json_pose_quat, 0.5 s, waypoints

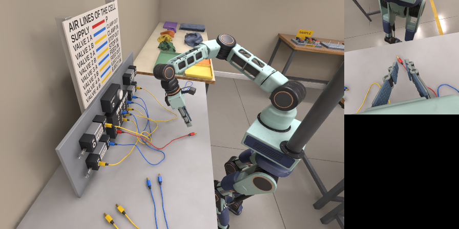R 349 240 110, -35 -31 -88, -66 76 0, 25. Base. Camera 3 850 692, 46 -63 -62, -76 -64 8
{"arm": {"position": [0.349, 0.240, 0.110], "rotation": [0.227, 0.339, -0.909, 0.087], "gripper": 0.025}, "base": [0.000, 0.000, 0.000]}

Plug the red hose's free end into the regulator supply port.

{"arm": {"position": [0.338, 0.220, 0.073], "rotation": [0.236, 0.514, -0.811, 0.148]}}
